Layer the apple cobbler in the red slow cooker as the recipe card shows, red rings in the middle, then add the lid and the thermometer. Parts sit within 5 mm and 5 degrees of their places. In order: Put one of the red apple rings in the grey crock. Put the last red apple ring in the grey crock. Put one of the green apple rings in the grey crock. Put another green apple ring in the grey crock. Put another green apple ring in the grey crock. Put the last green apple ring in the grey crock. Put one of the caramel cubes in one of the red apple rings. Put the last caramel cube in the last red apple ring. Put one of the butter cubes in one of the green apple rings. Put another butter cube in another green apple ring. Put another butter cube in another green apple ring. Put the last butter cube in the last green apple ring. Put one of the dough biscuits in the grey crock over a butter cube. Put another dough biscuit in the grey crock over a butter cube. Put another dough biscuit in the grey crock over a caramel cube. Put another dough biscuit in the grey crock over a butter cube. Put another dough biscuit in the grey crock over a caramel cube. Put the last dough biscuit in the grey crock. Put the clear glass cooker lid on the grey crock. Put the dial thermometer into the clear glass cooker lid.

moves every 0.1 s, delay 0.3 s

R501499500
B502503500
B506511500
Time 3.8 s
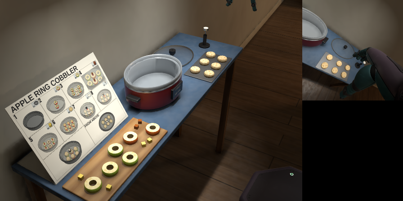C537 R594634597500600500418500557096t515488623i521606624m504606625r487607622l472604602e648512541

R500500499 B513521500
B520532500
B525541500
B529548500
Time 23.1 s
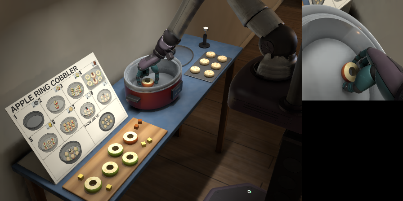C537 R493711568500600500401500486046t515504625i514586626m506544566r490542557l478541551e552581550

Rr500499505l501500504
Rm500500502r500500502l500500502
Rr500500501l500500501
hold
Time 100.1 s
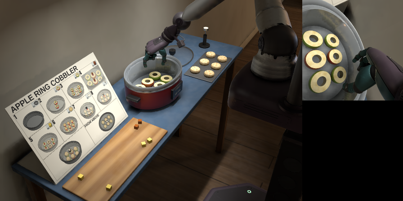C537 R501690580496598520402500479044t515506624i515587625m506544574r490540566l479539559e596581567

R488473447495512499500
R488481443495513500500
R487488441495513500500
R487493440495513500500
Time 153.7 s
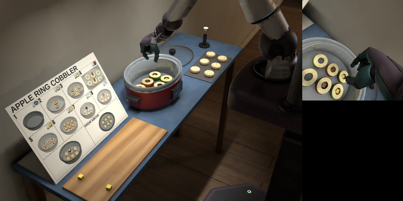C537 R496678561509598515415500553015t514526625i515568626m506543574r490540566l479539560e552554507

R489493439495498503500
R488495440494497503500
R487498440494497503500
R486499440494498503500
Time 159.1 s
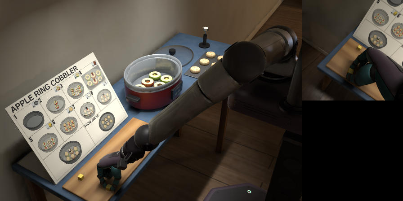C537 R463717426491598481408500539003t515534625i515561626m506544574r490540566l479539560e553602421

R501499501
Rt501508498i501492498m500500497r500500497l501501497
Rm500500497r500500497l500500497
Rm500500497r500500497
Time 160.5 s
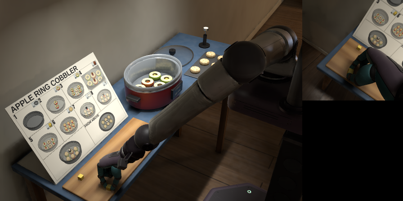C537 R463716426491598481408500539003t515534625i516560626m507544565r490541558l479541553e554599421

R505443520e517460511
R507443528500502499500
R508446536
R509454545500502500500
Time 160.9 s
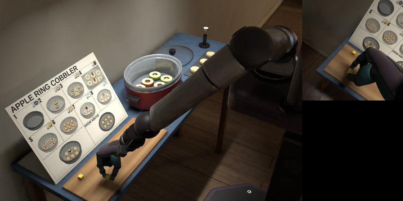C537 R464702428491598481408499540003t515534625i516560626m507544564r490541557l478541552e559588424

R509464551500502500500
R510473556
R509479560500502500500
R510483562
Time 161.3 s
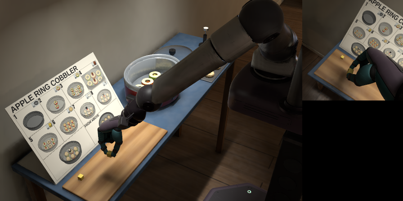C537 R466685439491598481409500542003t515534625i516560626m507544564r490541557l478541552e561573433

R511485562500502500500
R513488563
R514490563500502500500
R514492564
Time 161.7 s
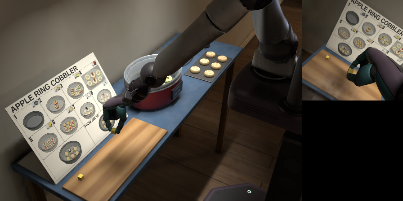C537 R469679458491598481410500543003t515534625i516560626m507544564r490541557l478541552e557561451

R512493564
R511494563500501500500
R510495563500502500500
R509496562
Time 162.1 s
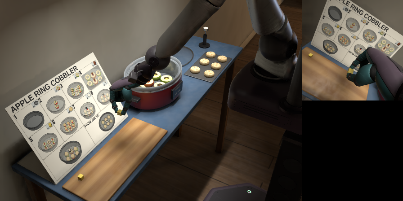C537 R472676477491598482411500545003t515534625i516560626m507544564r490541557l478541552e554554472

R509498563500502500500
R510498563
R511498564500502500500
R512499564
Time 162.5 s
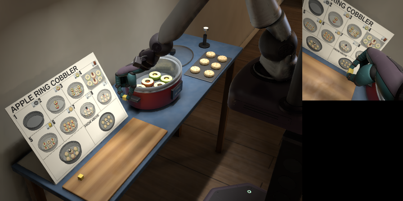C537 R475675497490598482412500547003t515534625i516560626m507544564r490541557l478541552e554551491

R512500565
R513502565499502500500
R513503566
R513506565500502501500
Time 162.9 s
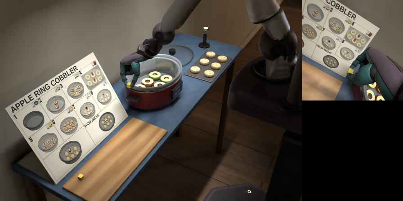C537 R478675516490598482412500548003t515534625i516560626m507544564r490541557l478541552e557551509

R511510563500502501500
R511515560
R511522556
R510533542500501500500
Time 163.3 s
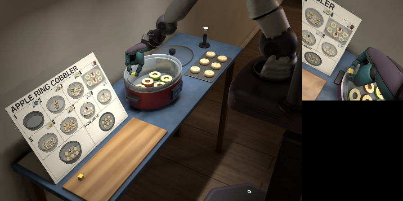C537 R482676537490598482413500550003t515534625i516560626m507544564r490541557l478541552e563555527

R507544527
R503550512
R501551505
R501544501
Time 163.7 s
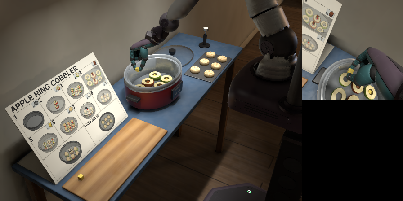C537 R484684553490598482414500551003t515534625i516560626m507544564r490541557l478541552e565563542

R501536500
R502523500
hold
hold
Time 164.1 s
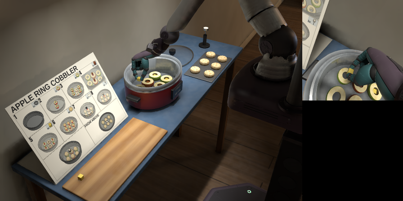C537 R485699555490598482414501551003t515534625i516560626m507544564r490541557l478541552e559574549

hold
hold
hold
R500501500t502508498r500501500
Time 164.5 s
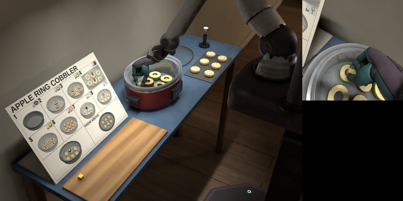C537 R485704555490598482414500551003t515534625i516560626m507544564r490541557l478541552e558576550

R500502500500501500500
R500503500
R500503499
R501503499
R501503499
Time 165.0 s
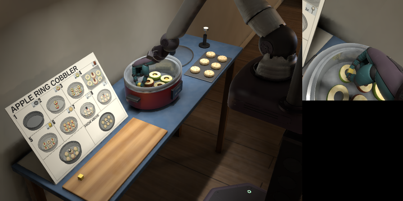C537 R485704555490598482414500551003t516534625i516560626m507544564r490542558l478541552e557577550

R501503500
hold
R501502500
R500502500
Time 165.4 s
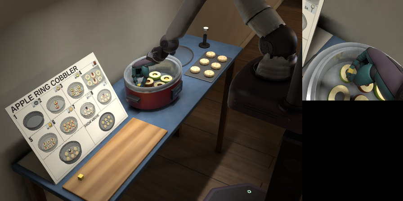C537 R484705555490598482414500552003t516534625i516560626m507544564r490542558l478541552e556577550

hold
R501501500
R501499500
hold
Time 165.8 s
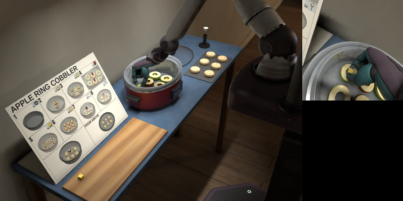C537 R484706555490598482414500552003t516534625i516560626m507544564r490542558l478541552e556578551

hold
hold
hold
hold
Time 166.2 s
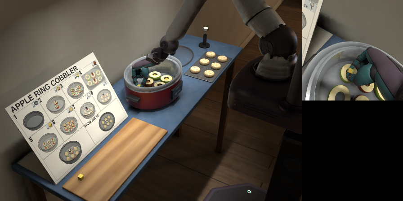C537 R484706555490598482414500552003t516534625i516560626m507544564r490542558l478541552e556578551

Rt500504499i501496499
Rt501500500i500499500
Rt500498500i500502500
Rt500496500i499504500
Rt499492499i499508499m500500502r500500502l500500502
Rr500500503
Rt500496500i500504500m500499507r500500504l501497503
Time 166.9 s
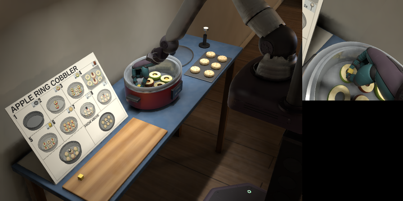C537 R484706555490598482414500552005t516532625i516561626m507544564r490542558l478541552e556578551

Rt500499500m500500505r500500503l501498503
Ri500499500m500500504l501499503
Rm500500502r500500502l500500502
Rm499499503r500500502l500500502
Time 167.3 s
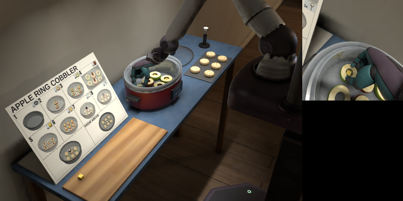C537 R484706555490598482414500552015t515525624i515569626m507543569r490542561l479539555e556578551

Rm499500502l500500502
Rm500500502r500499501
Rr500499501
hold
R501494499m500501501r500499501
R501484498
R500471497r500499501
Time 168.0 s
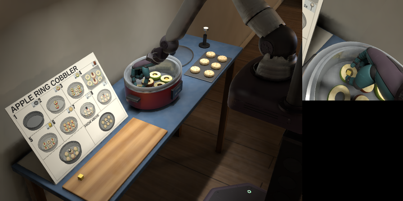C537 R484706555490598482414500552014t515526624i515568625m507543574r490541565l479539559e556578551

R498458494
R496449489501500500500
R494444482
R492447473502499499500
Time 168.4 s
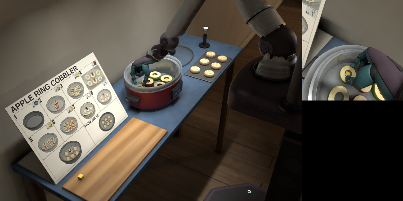C537 R484699555490598482414500552015t515526624i515568625m507544574r490540566l479539559e558572547

R488453464502499499500
R484463454502499498500
R481473447503499498500
R480482443503499498500
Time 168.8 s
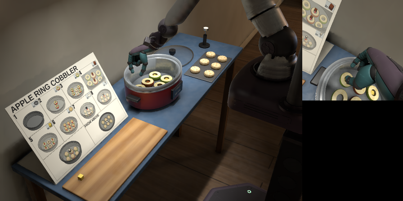C537 R482683548490598484414500551015t515526624i515568625m507544574r490540566l479539559e560560533

R481489441503499498500
R480492440503499499500
R479494440503499499500
R477494441503499499500
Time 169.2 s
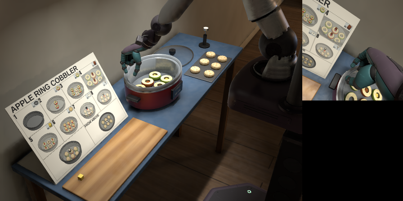C537 R475676531493599486414501550015t515526624i515568625m507544574r490540566l479539559e554554512

R477496441503499499500
R477497442504499499500
R478499441504499498500
R478500440
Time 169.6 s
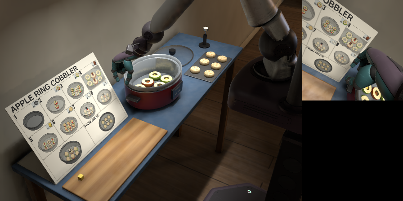C537 R468675513494599489413500550015t515526624i515568625m507544574r490540566l479539559e548555489

R478502440503499499500
R478503440503499499500
R476504439503499499500
R476505438503499499500
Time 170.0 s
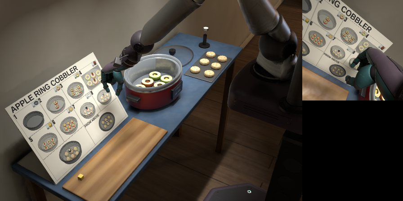C537 R461675495496600493413500549015t515526624i515568625m507544574r490540566l479539559e547561466

R476505439503499499500
R478506440503499499500
R480508442503499499500
R482511443503499499500
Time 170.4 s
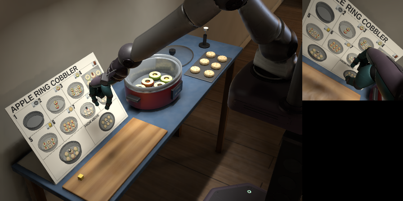C537 R453677476498600496412500548015t515526624i515568625m507544574r490540566l479539559e547571447

R481514444
R481521446502499499500
R482529451
R485539457
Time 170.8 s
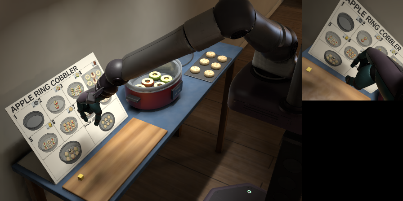C537 R446680458499600499412500547015t515526624i515568625m507544574r490540566l479539559e548583435

R487547463
R490550469
R493550476
R496545484
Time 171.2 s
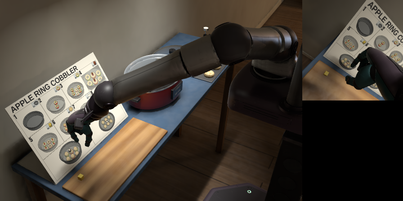C537 R441691444500600500412500547015t515526624i515568625m507544574r490540566l479539559e545598429

R498538492
R500528497
R501516500
R501507500
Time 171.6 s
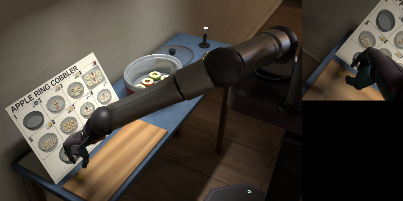C537 R438706437500600500412500547015t515526624i515568625m507544574r490540566l479539559e542611427

hold
hold
hold
hold
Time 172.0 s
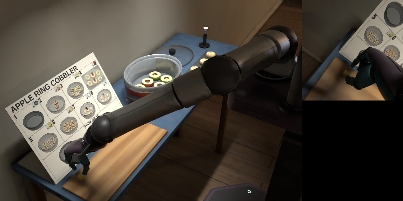C537 R438710437500600500412500547015t515526624i515568625m507544574r490540566l479539559e541614427

R501501500
R501504500
R501508500
R501511500
R501512501
R501513501
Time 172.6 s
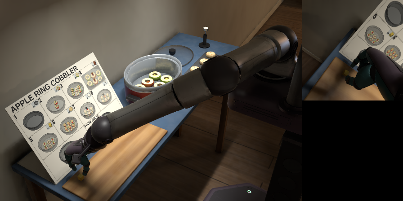C537 R438711437500600500412500547015t515526624i515568625m507544574r490540566l479539559e541615427

R501511501500501500500
R501508500
hold
R501502501
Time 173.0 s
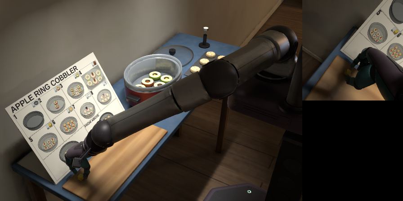C537 R438715437500600500412500547015t515526624i515568625m507544574r490540566l479539559e540618427

hold
hold
hold
Rt499505500i500495500
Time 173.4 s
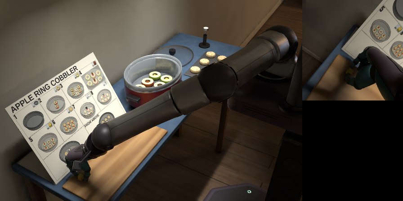C537 R438717437500600500412500548015t515526624i515568625m507544574r490540566l479539559e540620427

R502499500
Ri501495500
Rt500504500i500495500
Rt500504500i500495500
Rt500504500i500495500
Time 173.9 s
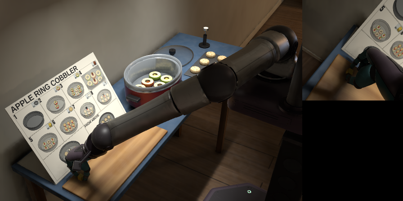C537 R438717437500600500412500548009t515530624i515564625m507544574r490540566l479539559e540620427

Rt500501500i500498500
Rt501505498i501494498m500500498r500500499l500500499
Rt501507498i501492497m500500497r500500497l501500497
Rt501509498i501492498m500500497
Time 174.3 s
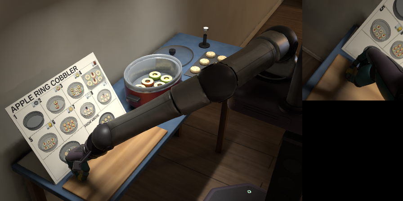C537 R438717437500600500412500548004t515533625i515560626m507544575r490540566l479539559e540620427

Rm500500497r500500497l501501497
Ri501492498m500500497r500500497l500500498
Rm500500497l500500498
Rm500500497r500500497l500501498
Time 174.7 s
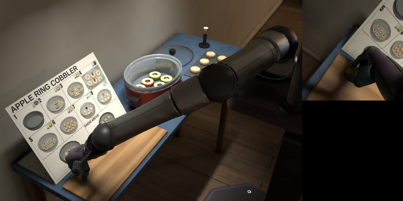C537 R438717437500600500412500548003t515533624i516559626m507544572r490540563l479539556e540620427

hold
R501497501m500500497r500501498l500501499
R501489501e502497498
R501477503m500500497r500501499l500501499
R502463505
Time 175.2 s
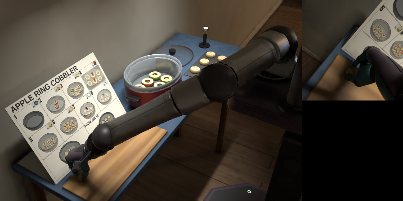C537 R438717437500600500412500548003t515533625i516559626m507544567r490540559l479540553e540620427

R505453508
R509444512r500501499
R514440517
R517440523500501500500
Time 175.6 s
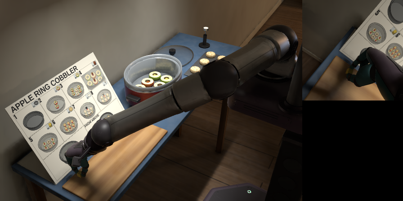C537 R438710438500600500412500548003t515533625i516559626m507544564r490541558l478541552e542613427

R520444530
R522454540
R524465549500501500500
R527474554
